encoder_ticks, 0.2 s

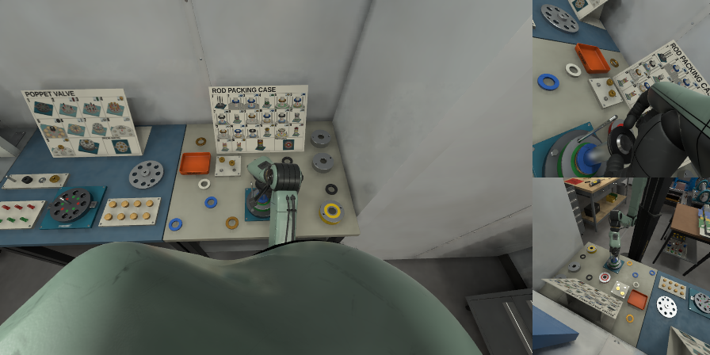R joints -31 0 126 17 -90 -32, 424 288 163, 11 -3 -99, 40 92 2, 28, tips 23 24 130, 22 87 130, 8 54 75, -14 52 67. Torso joints 764. Base. Head 34 58. Camera 86 39 880, 44 30 -85, 56 -83 0
1694,2047,3481,2236,1020,1684,28,23,24,130,22,87,130,8,54,75,-14,52,67,764,0,0,2048,2438,2707

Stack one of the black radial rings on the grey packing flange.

1739,2069,3443,2319,988,1699,13,23,39,125,24,73,125,8,53,76,-14,52,67,764,0,0,2048,2436,2707
